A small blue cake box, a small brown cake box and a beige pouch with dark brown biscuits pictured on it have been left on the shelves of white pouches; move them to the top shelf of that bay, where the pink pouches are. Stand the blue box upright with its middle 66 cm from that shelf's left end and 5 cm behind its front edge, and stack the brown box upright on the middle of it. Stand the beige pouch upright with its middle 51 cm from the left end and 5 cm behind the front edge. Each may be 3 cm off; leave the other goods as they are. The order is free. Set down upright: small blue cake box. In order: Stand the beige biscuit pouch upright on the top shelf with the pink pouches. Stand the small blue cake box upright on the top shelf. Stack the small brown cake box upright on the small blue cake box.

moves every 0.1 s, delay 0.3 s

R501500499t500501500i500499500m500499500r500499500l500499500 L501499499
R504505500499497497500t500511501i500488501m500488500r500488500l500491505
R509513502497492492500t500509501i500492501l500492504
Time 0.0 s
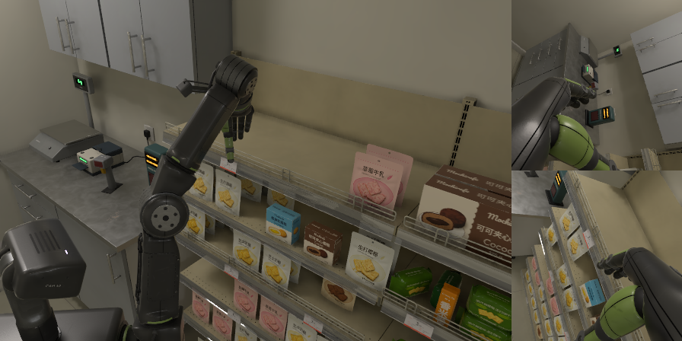C528 R486598468501600501493499600096t515488623i521606624m504606625r487607622l472604602e456609417 L316635453563488576572472436096t515512623i521394624m504394625r487393622l472396602e263697405

R516524503493485485500t500507501i500494500m500495500r500495500 L501499500
R523534504491479479500m500501500r500497500l501497501e485500501
R528540503489477478500t500511501i500494501m500498500e486498492
R531541498488478478500t500501500i500499500m500499500e491497488
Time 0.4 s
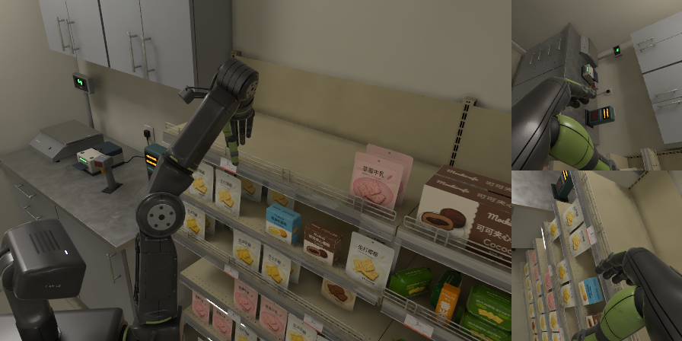C528 R490604468513599496481506598083t515497624i521596625m504596625r487596622l472594607e452609419 L316635452563488576572472436096t515512623i521394624m504394625r487393622l472396602e263697405

R535541494487479479500t500513501i500492501m500496500l499503499e493498490
R535541492486481481500t500499500i500501500m500499500e493499496
R535540490485483483500t500510500i500496500m500496500e494500499
R535541489485485485500t500493499i500503499m500499500e497500500
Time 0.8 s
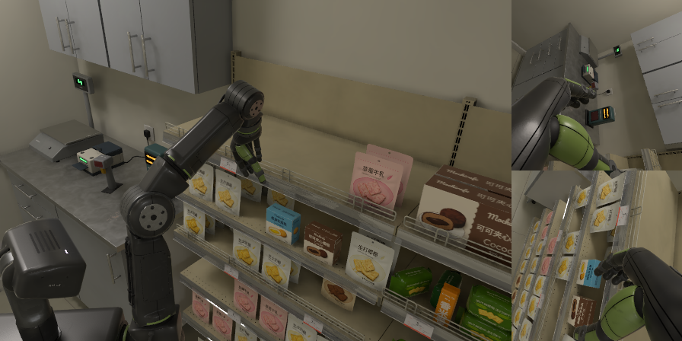C528 R502620469543590489459530586076t515503625i521593626m504595625r488594622l473592608e449609416 L315635453563488576572472436096t515512623i521394624m504394625r487393622l472396602e263697405

R536541487484486486500e500500500
R535540484482487487500m500501500e503500501
R534540482480487488500e507500501
R534541482479488488500i500501500e510500501
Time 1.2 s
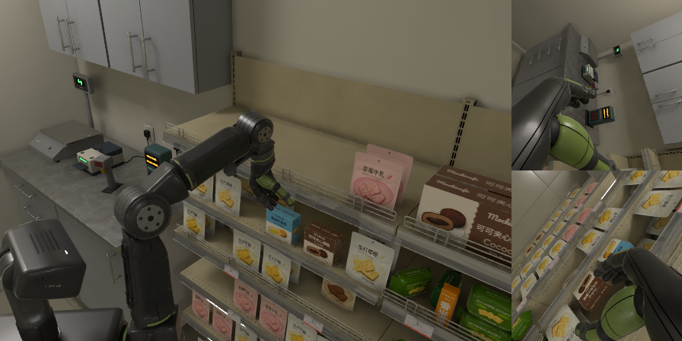C528 R518637464567573483451559564071t515506625i521591626m504592625r488594622l472595607e446608415 L316635453563488576572472436096t515512623i521394624m504394625r487393622l472396602e263697405

R533541481477488488500e508501508
R532542480475488488500e504504518
R531542481473487488500e501508528
R529543480469487488500e500513538
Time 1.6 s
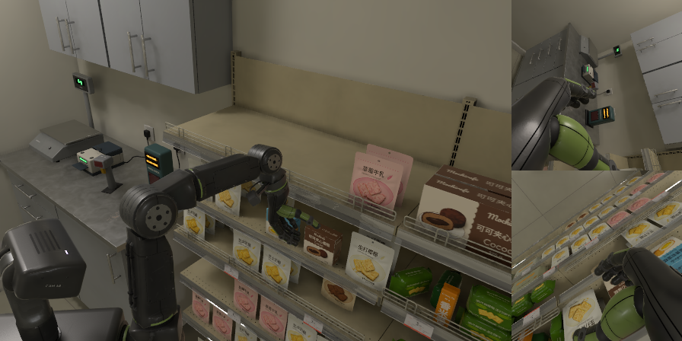C528 R533655456582552478455584532077t515501625i521593625m504593625r488594622l472595607e449608415 L316635453564488576572472436096t515512623i521394624m504394625r487393622l472396602e263697405

R526541481467487489500
R524538482466487490500
R521535483466487490500
R517532484466487491500e493543556
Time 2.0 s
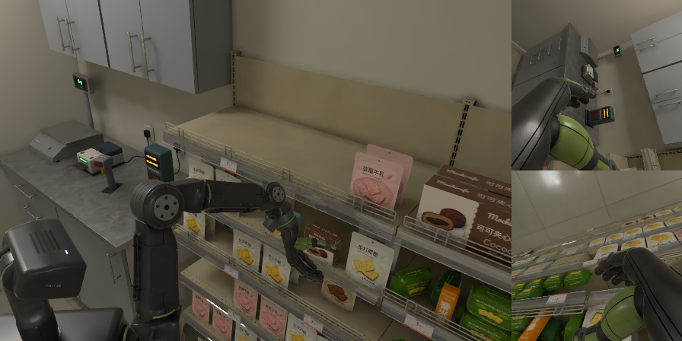C528 R548674447595524479472593477078t515500625i521593625m504593625r488594622l472595607e451614432 L316635453563488576572472436096t515512623i521394624m504394625r487393622l472396602e263697405

R513528486466487493500e496545549
R510524487468488495500e496548544
R509521488469489495500e490562546
R508520489467490496500e486579545
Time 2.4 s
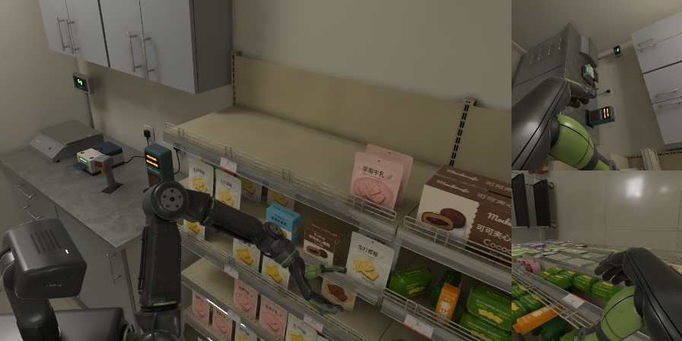C528 R555687442599505490490574434078t515500625i521593625m504593625r488594622l472595607e449626451 L316635453563488576572472436096t515512623i521394624m504394625r487393622l472396602e263697405

R506519490465490497500e486588536
R505516490465490497500e487592524
R504515490466491498500
R503513492468493499500
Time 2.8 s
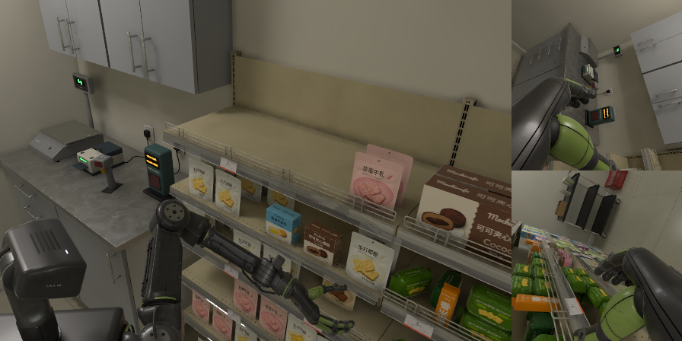C528 R558697438600499507506533406078t515500625i521593625m504593625r488594622l472595607e445654471 L316635453563488576572472436096t515512623i521394624m504394625r487393622l472396602e263697405

R502511494470493499500
R501509496474494499500
R500507497477496499500
R501506497479496500500
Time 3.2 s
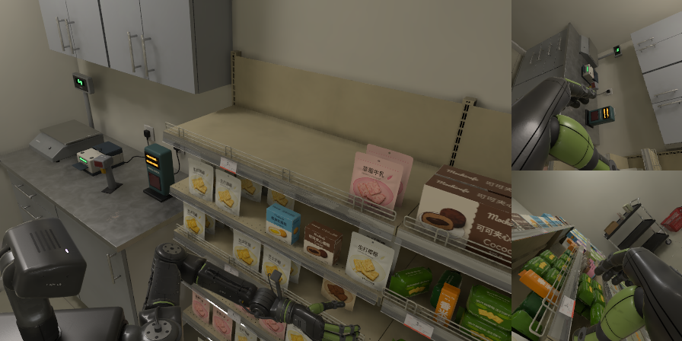C528 R560704435598504519519483403078t515500625i521593625m504593625r488594622l472595607e440694477 L316635453563488576572472436096t515512623i521394624m504394625r487393622l472396602e263697405

R501507498479496500500
R500509499475495500500
R500510500470494500500
R499511502467494499500
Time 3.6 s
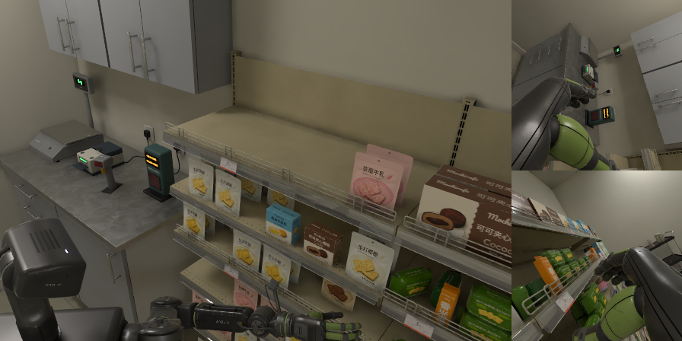C528 R559708434596513523526448419078t515500625i521593625m504593625r488594622l472595607e437739456 L316635453563488576572472436096t515512623i521394624m504394625r487393622l472396602e263697405

R498512504467494499500
R497513506467494499500e517527422
R496515508464494499500e521519419
R495518511463494499500e522509422
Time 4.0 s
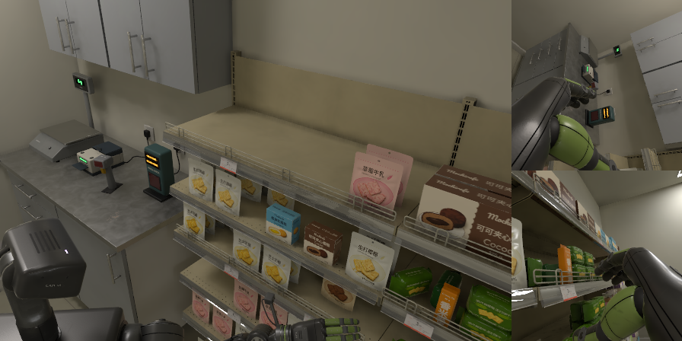C528 R559712434595522523531420448078t515500625i521593625m504593625r488594622l472595607e440757432 L316635453564488576572472436096t515512623i521394624m504394625r487393622l472396602e263697405

R494519514462493498500
R492520517462493498500e530491429
R489521519463492497500e533486437
R486522522463491497500e535482448
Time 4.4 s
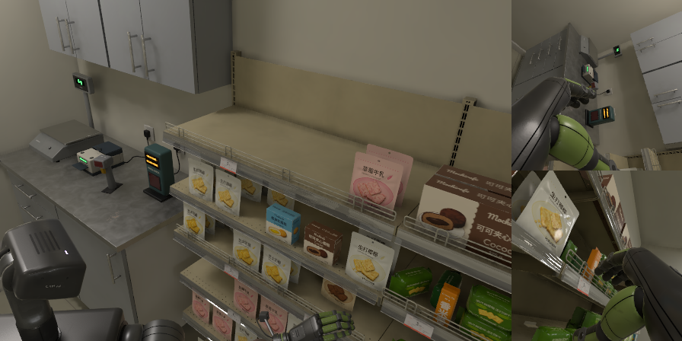C528 R557720438593533516533406500078t515500625i521593625m504593625r488594622l472595607e448765399 L316635452564488576572472436096t515512623i521394624m504394625r487393622l472396602e263697405

R484523526463491496500e538480460
R481522530464490494500e537481474
R478520533465489493500
R474517536465489491500
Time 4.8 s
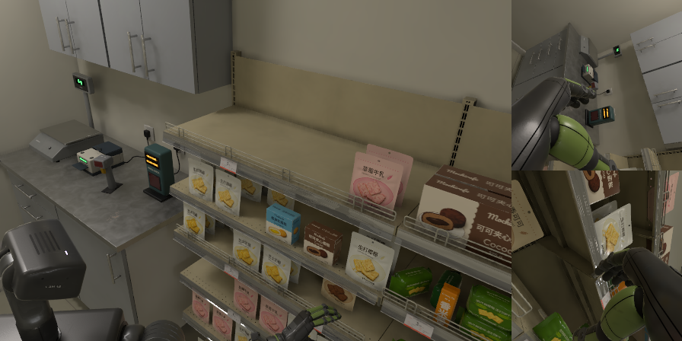C528 R551729447593536507526421555078t515500625i521593625m504593625r488594622l472595607e461760372 L316635452564488576572472436096t515512623i521394624m504394625r487393622l472396602e263697405

R472513538466488489500
R472509537469488488500
R475505532474489489500
R479502526480491491500
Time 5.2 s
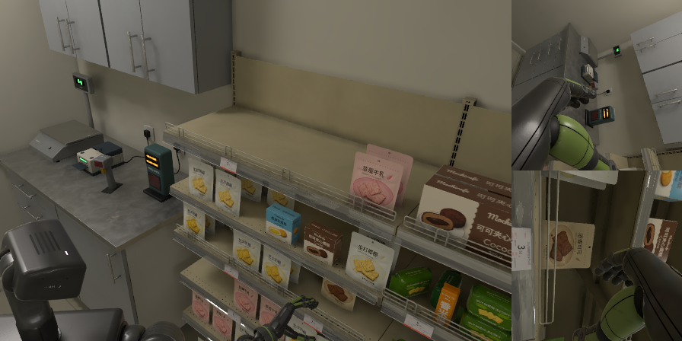C528 R541737461596528505507459591078t515500625i521593625m504593625r488594622l472595607e478752364 L316635452563488576572472436096t515512623i521394624m504394625r487393622l472396602e263697405

R486500518487494493500
R492500510492496496500e514492510
R496500504
R499499501
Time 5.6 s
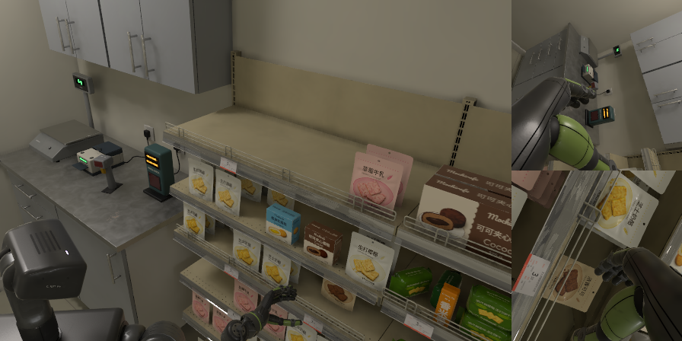C528 R531738475598515512489495599078t515500625i521593625m504593625r488594622l472595607e495746371 L316635452563488576572472436096t515512623i521394624m504394625r487393622l472396602e263697405

hold
R501499500500500500500
R503499503
R510499509500499500500
R518499517
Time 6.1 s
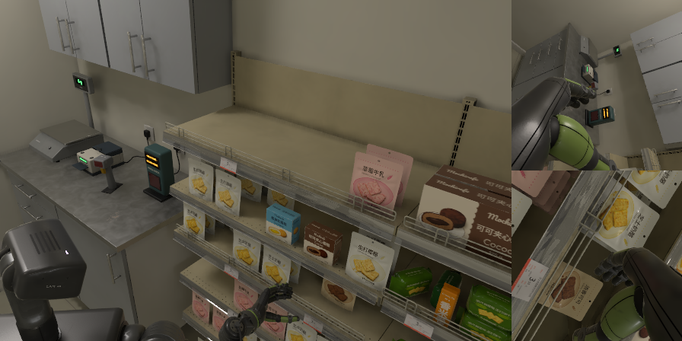C528 R530739477598514513487500599078t515500625i521593625m504593625r488594622l472595607e498744374 L316635452563488576572472436096t515512623i521394624m504394625r487393622l472396602e263697405

R525500524500498500500
R530499529499498501500
R533499530499498501500
R534499531500498500500
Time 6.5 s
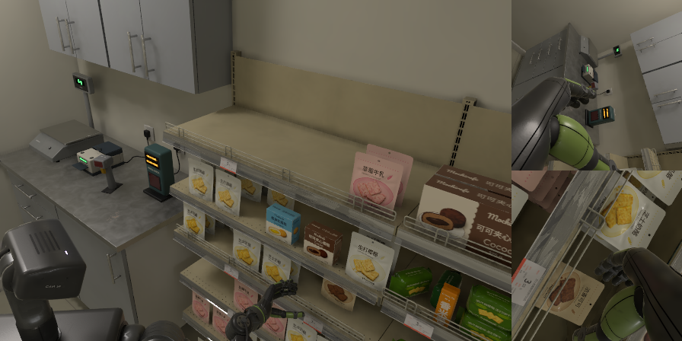C528 R535738482598514514486500599078t515500625i521593625m504593625r488594622l472595607e501743377 L316635452563488576572472436096t515512623i521394624m504394625r487393622l472396602e263697405

R533500530
R533499529500501500500e513488528
R533499526500505500500
R532499520501508500500
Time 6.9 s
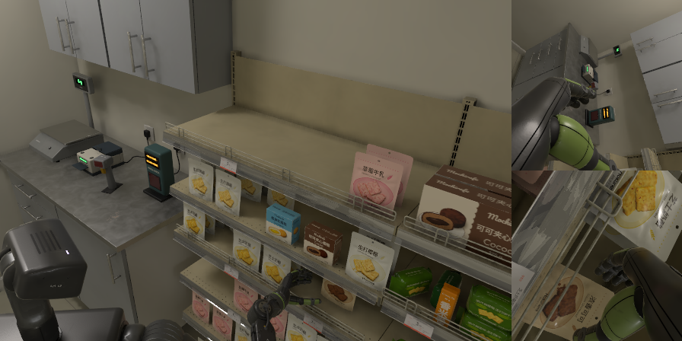C528 R550738495598514516483501599078t515500625i521593625m504593625r488594622l472595607e508739387 L316635453564488576572472436096t515512623i521394624m504394625r487393622l472396602e263697405

R525500509501509500500
R518500501500509500500
R511500497500506500500
R506499497501503500500
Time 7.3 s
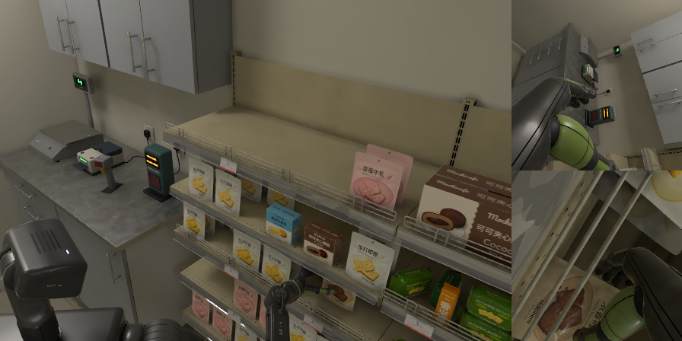C528 R565738504599514508492500600078t515500625i521593625m504593625r488594622l472595607e511736401 L316635453563488576572472436096t515512623i521394624m504394625r487393622l472396602e263697405

hold
hold
hold
hold
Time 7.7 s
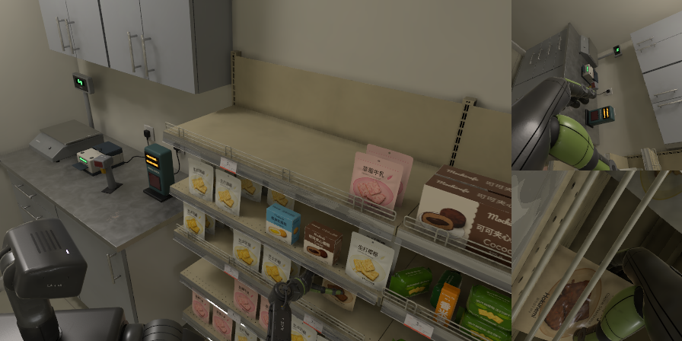C528 R569739504599514500500500600078t515500625i521593625m504593625r488594622l472595607e510737405 L316635453563488576572472436096t515512623i521394624m504394625r487393622l472396602e263697405

hold
R499498499
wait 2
R500499499
hold
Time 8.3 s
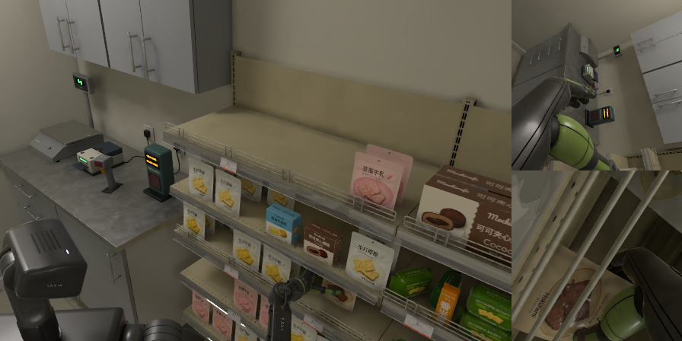C528 R569738504599514500500500600078t515500625i521593625m504593625r488594622l472595607e510737405 L316635453563488576572472436096t515512623i521394624m504394625r487393622l472396602e263697405

Rt500502500i500496500m500496500
Rt502514501i500492501m500492500
Rt502516502i502496502m499496502
Rt501516501i503493501m498496502
Rt501516500i502492500m499496502
Rt501516499i501492500
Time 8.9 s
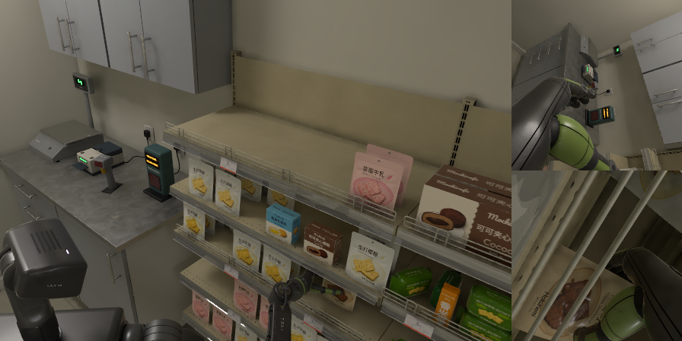C528 R569738503599514500500500600070t515504625i521589625m504589625r488594622l472595607e510737405 L316635453563488576572472436096t515512623i521394624m504394625r487393622l472396602e263697405

Rt502515499i500492500m500496502
Rt502515498i499493500m500496501
Rt502515497i499493500m500495501
Ri499493499m500494500
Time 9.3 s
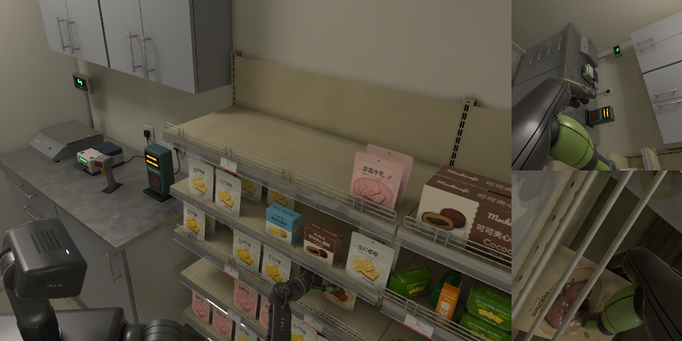C528 R569738503599514500500500600042t517525626i524580626m503584628r488594622l472595607e510737405 L316635453563488576572472436096t515512623i521394624m504394625r487393622l472396602e263697405

Rt501507498i499493499m500494500
Ri499493499m500494499
Rt501503499m500494500
Ri500495499m500494499
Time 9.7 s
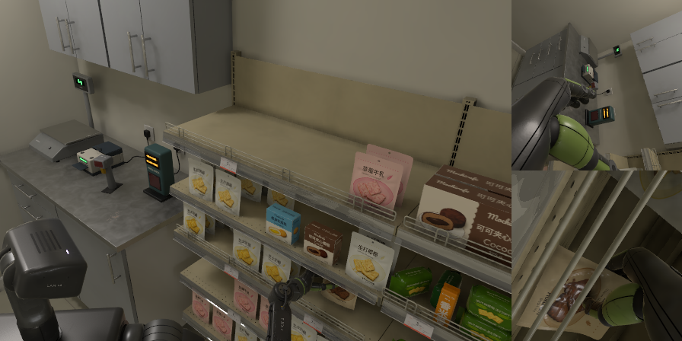C528 R569738503599514500500500600018t519542624i523571626m503577629r488594622l472595607e510737405 L316635453563488576572472436096t515512623i521394624m504394625r487393622l472396602e263697405

Ri500494499m501494499
Rm501494499
Ri500495499m501494499
Ri499495499m500494499
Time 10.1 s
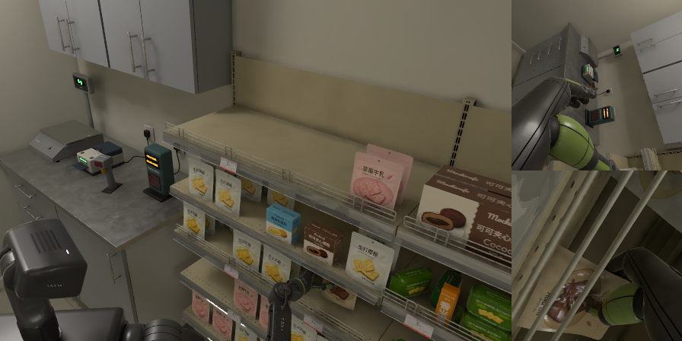C528 R569738503599514500500500600012t520542623i522567626m503571629r488594622l472595607e510737405 L316635453563488576572472436096t515512623i521394624m504394625r487393622l472396602e263697405

Ri499495499m500494499
Ri499495499m500494499
Ri500495499m500494499
Ri500494499m500494498
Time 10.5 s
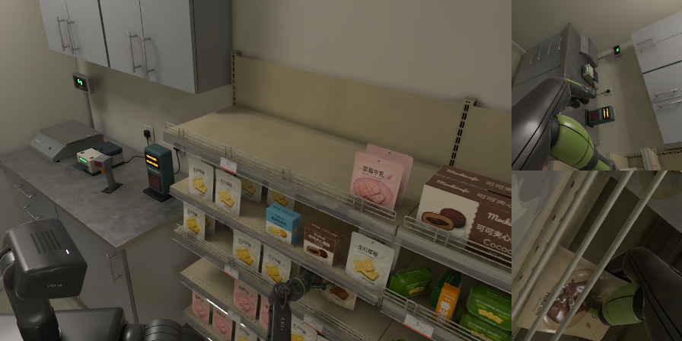C528 R569738503599514500500500600006t520542623i522563625m504563627r488594622l472595607e510737405 L316635453563488576572472436096t515512623i521394624m504394625r487393622l472396602e263697405

Rt500503499
Ri499494498
Ri499493498
hold
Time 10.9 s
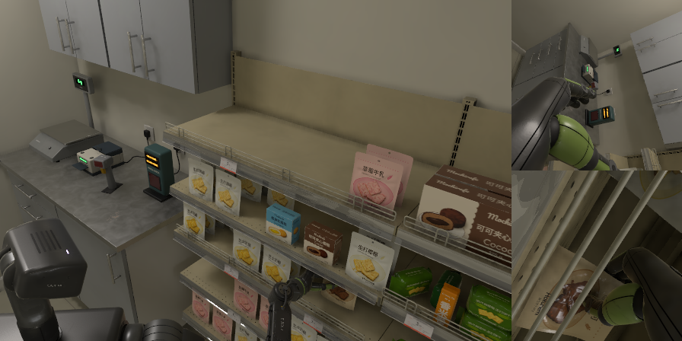C528 R569738503599514500500500600002t520542624i522560625m504557626r488594622l472595607e510737405 L316635453563488576572472436096t515512623i521394624m504394625r487393622l472396602e263697405

hold
R498498497502500498500i500493498
R496497495504500496500
R492496491508501494500i500493498
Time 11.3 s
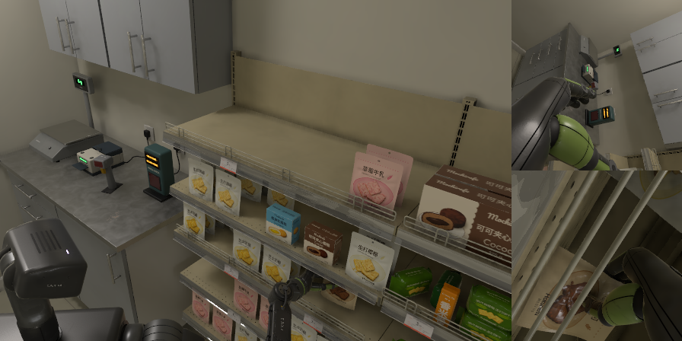C528 R569738503599514500500500600001t520540624i521557624m504555625r488594622l472595607e510737405 L316635453563488576572472436096t515512623i521394624m504394625r487393622l472396602e263697405

R489493488512501491500i499493497
R487493485513500489500i499493497
R487493485514500488500i499493497e479520487
R487494484514501487500e480517489
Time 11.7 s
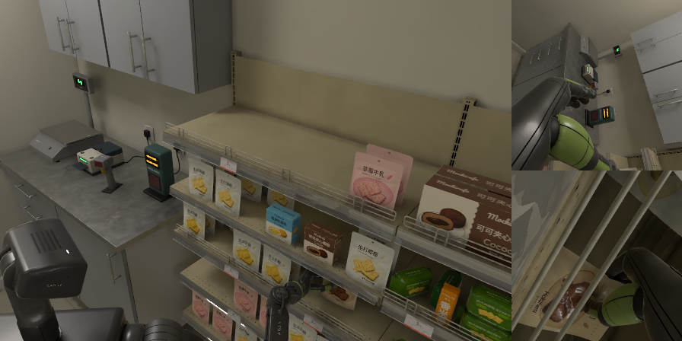C528 R567737501600507500501491600001t521539624i521555624m504555625r488594622l472595607e505743402 L316635453563488576572472436096t515512623i521394624m504394625r487393622l472396602e263697405

R487493484514501487500e482513490
R486493483515501487500e487509490
R484493481515501487500
R482492479513500488500
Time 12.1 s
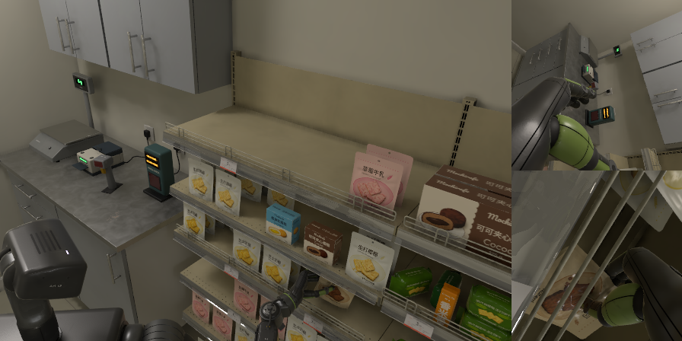C528 R561734494599489499498471596001t522539624i521554624m504554625r488594622l472595607e496751397 L316635453563488576572472436096t515512623i521394624m504394625r487393622l472396602e263697405

R480490477511500489500
R479489474507500492500
R478487473503500495500
R479482474498500499500
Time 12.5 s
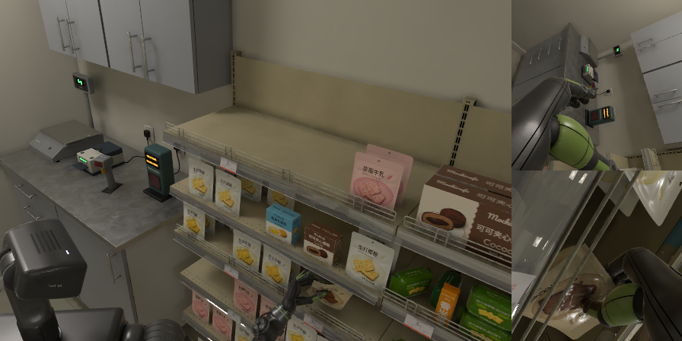C528 R554731487596474495492454589001t522539624i521554624m504554625r488594622l472595607e494752392 L316635453563488576572472436096t515512623i521394624m504394625r487393622l472396602e263697405

R480478476494500503500
R483472479492500507500
R486467482490501510500e495497484
R485462490489503509500e506496501
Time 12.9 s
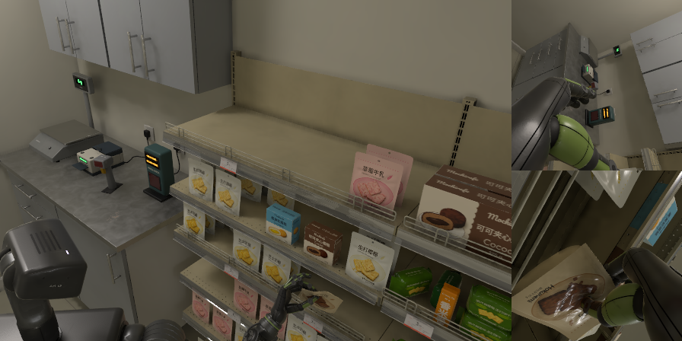C528 R545725476594467495488451586001t522539624i521554624m504554625r488594622l472595607e491752381 L316635453563488576572472436096t515512623i521394624m504394625r487393622l472396602e263697405

R483460501490506507500e515498524
R481459511492510505500e517502552
R479458520494513501500e513503574
R478456522495512500500e507498580
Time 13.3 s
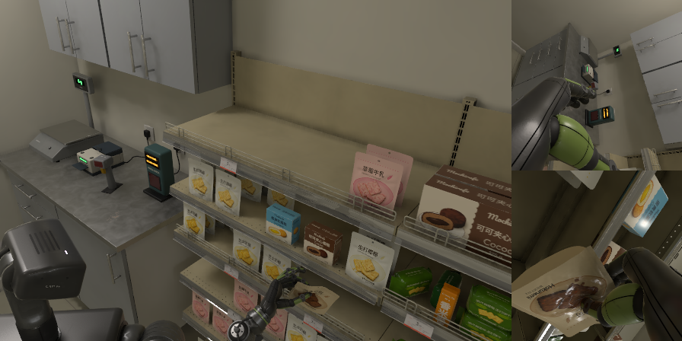C528 R538712468598479497495462593001t522538624i521554624m504554625r488594622l472595607e490751375 L316635452563488576572472436096t515512623i521394624m504394625r487393622l472396602e263697405

R478453518496509501500i500494498e504490577
R479450514496505502500e502482571
R481449512496502502500
R483448510496499503500
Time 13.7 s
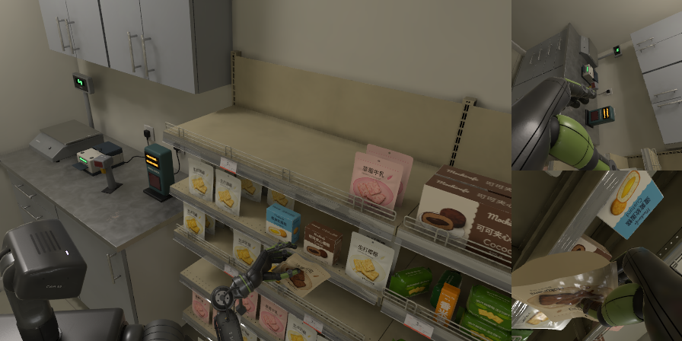C528 R529694475597483482512472595001t522538625i521553623m504554625r488594622l472595607e496751403 L316635453563488576572472436096t515512623i521394624m504394625r487393622l472396602e263697405

R484448510496498504500
R486447510496497504500
R487447511496496504500
R488448512496496504500
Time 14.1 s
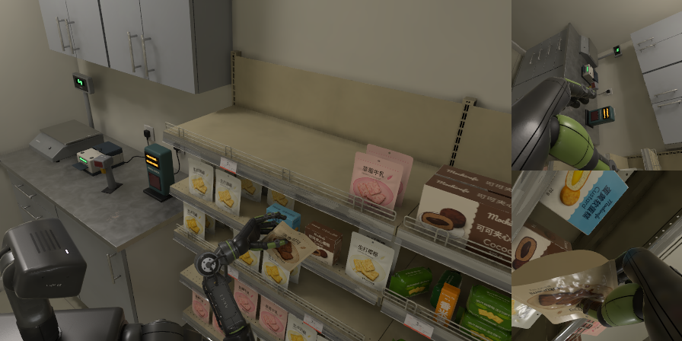C528 R519670482597487480517479596001t522538625i521553624m504554625r488594622l472595607e494737440 L316635453563488576572472436096t515512623i521394624m504394625r487393622l472396602e263697405

R489447513496496504500
R490446513496496505500
R490447514496496505500
R490448515496496505500
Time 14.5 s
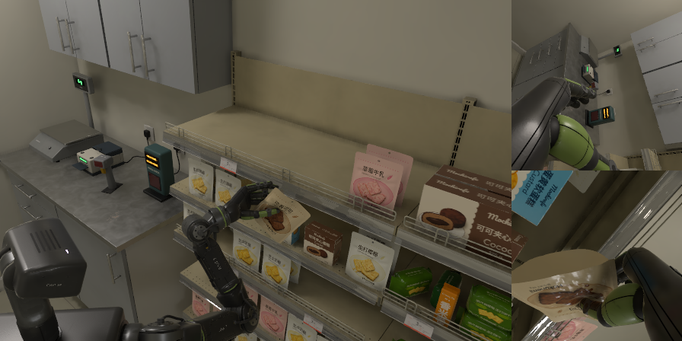C528 R514650487599491485513486598001t522538625i521553624m504554625r488594622l472595607e490721457 L316635453563488576572472436096t515512623i521394624m504394625r487393622l472396602e263697405

R491448515496496505500
R493448516496496505500
R495450518497496505500
R501458524498497503500
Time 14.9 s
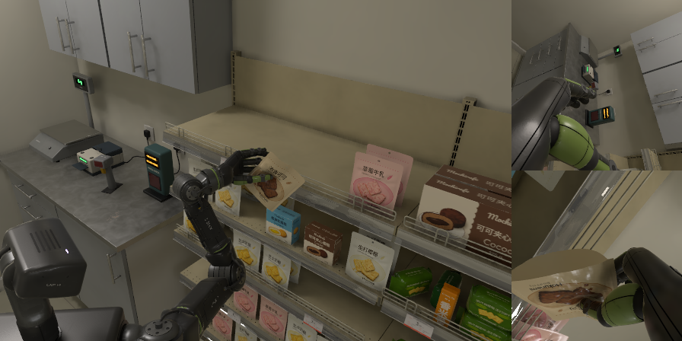C528 R509625496600499492508495600001t522538625i521553624m504554625r488594622l472595607e478690473 L316635453563488576572472436096t515512623i521394624m504394625r487393622l472396602e263697405

R511470531499498501500
R518484535
R521495535
R521500533
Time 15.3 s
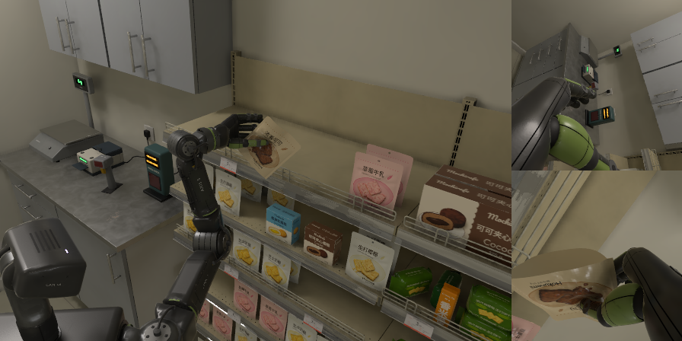C528 R507607504600505496504500600001t522537625i521553624m504554625r488594622l472595607e472673474 L315635453563488576572472436096t515512623i521394624m504394625r487393622l472396602e263697405

R520502531
R518503528
R516503525
R513502519
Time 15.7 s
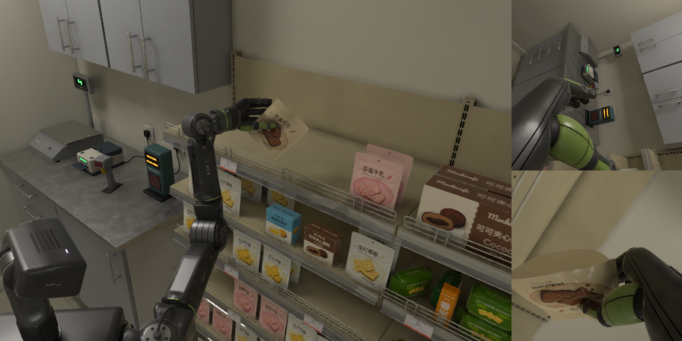C528 R514603519600506496504501600001t522538625i521553624m504554625r488594622l472595607e471666472 L316635453563488576572472436096t515512623i521394624m504394625r487393622l472396602e263697405

R509501512
R505501506
hold
hold
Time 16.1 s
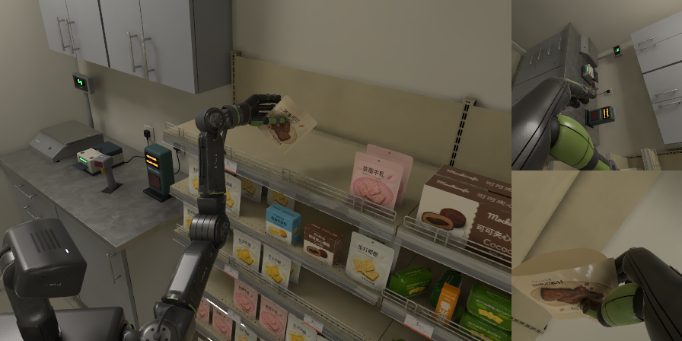C528 R521604530600505496504500600001t522538625i521553624m504554625r488594622l472595607e471662471 L316635453563488576572472436096t515512623i521394624m504394625r487393622l472396602e263697405

hold
hold
R502499498
hold
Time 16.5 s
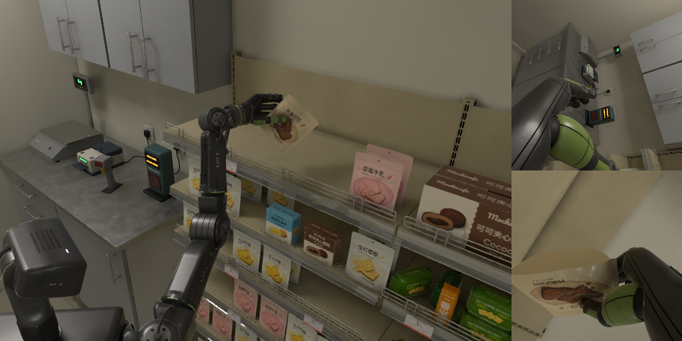C528 R522604532600505496504500600001t522538624i521554624m504554625r488594622l472595607e471662471 L316635453563488576572472436096t515512623i521394624m504394625r487393622l472396602e263697405

R502499498
hold
hold
hold
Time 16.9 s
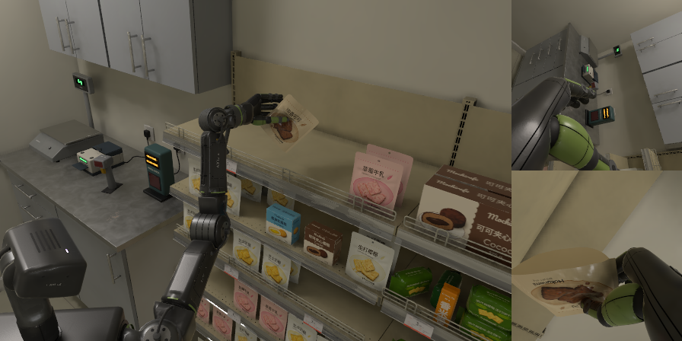C528 R522604532600505497503500600001t522539624i521554624m504554625r488594622l472595607e471662471 L316635453563488576572472436096t515512623i521394624m504394625r487393622l472396602e263697405

hold
hold
hold
hold
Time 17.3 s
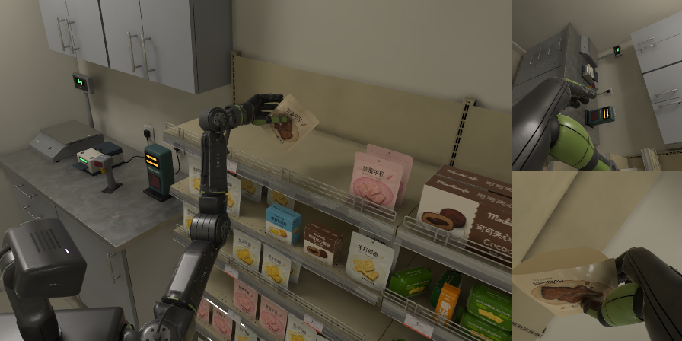C528 R522604532600505497503500600001t522539624i521555624m504554625r488594622l472595607e471662471 L316635453563488576572472436096t515512623i521394624m504394625r487393622l472396602e263697405

hold
hold
hold
hold
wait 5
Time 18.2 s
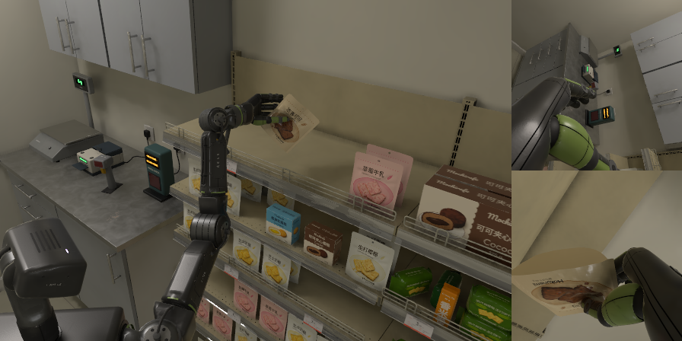C528 R522604532600505497503500600000t521539624i521555624m504554625r488594622l472595607e471662471 L316635453563488576572472436096t515512623i521394624m504394625r487393622l472396602e263697405

hold
hold
hold
hold
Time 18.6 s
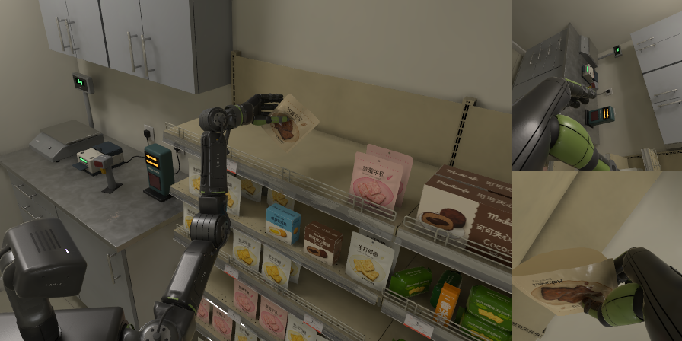C528 R522604532600505497503500600000t521539624i521555624m504554625r488594622l472595607e471662471 L316635453563488576572472436096t515512623i521394624m504394625r487393622l472396602e263697405

hold
hold
hold
hold
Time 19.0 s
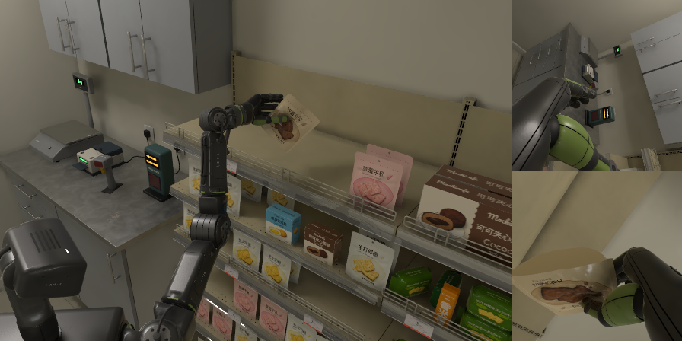C528 R522604532600505497503500600000t521539624i521555624m504555625r488594622l472595607e471662471 L316635453563488576572472436096t515512623i521394624m504394625r487393622l472396602e263697405

hold
hold
hold
hold
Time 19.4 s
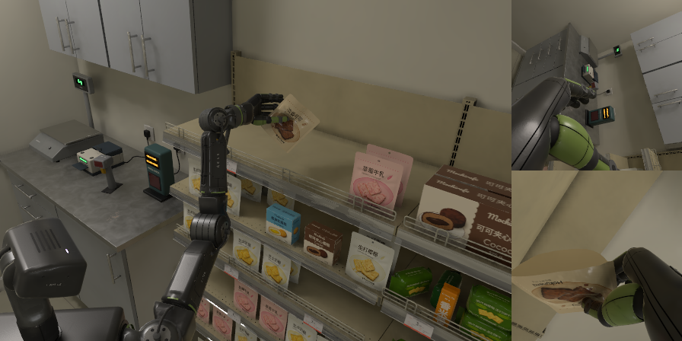C528 R522604532600505497503500600000t521539624i521555624m504555625r488594622l472595607e471662471 L316635453563488576572472436096t515512623i521394624m504394625r487393622l472396602e263697405

hold
hold
hold
hold
